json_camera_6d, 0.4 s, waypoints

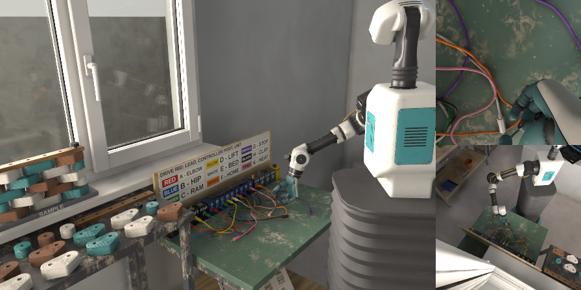R 253 246 1574, -79 61 -2, 56 74 38, 11, tips 17 29 106, 18 65 107, 6 43 74, -10 40 66, -21 39 60. Base. Camera 783, -4 -95 -30
{"arm": {"position": [0.253, 0.246, 1.574], "rotation": [-0.248, -0.286, 0.926, 0.555, 0.741, 0.378], "gripper": 0.011, "thumb": [0.017, 0.029, 0.106], "index": [0.018, 0.065, 0.107], "middle": [0.006, 0.043, 0.074], "ring": [-0.010, 0.040, 0.066], "little": [-0.021, 0.039, 0.060]}, "base": [0.000, 0.000, 0.000]}

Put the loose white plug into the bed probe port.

{"arm": {"position": [0.250, 0.248, 1.576], "rotation": [-0.650, -0.444, 0.617, 0.342, 0.553, 0.759], "gripper": 0.011, "thumb": [0.017, 0.029, 0.106], "index": [0.017, 0.065, 0.108], "middle": [0.006, 0.044, 0.074], "ring": [-0.010, 0.040, 0.067], "little": [-0.021, 0.039, 0.060]}, "base": [0.000, 0.000, 0.000]}
